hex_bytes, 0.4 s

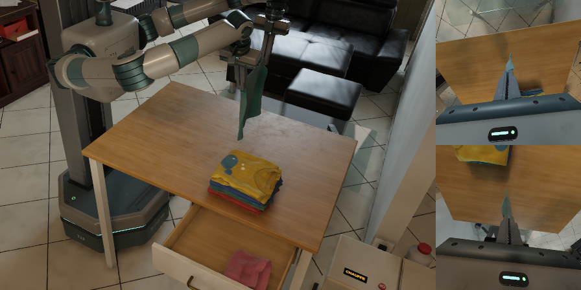R 134 682 1213, 15 94 30, -90 0 45, 3. L 234 682 1416, -7 99 -15, 90 0 -44, 4. Base. Camera 1728, 5 62 78, 100 -7 0

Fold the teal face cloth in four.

8164668329559207AEFFF800B858276BC85B840F3D800800800
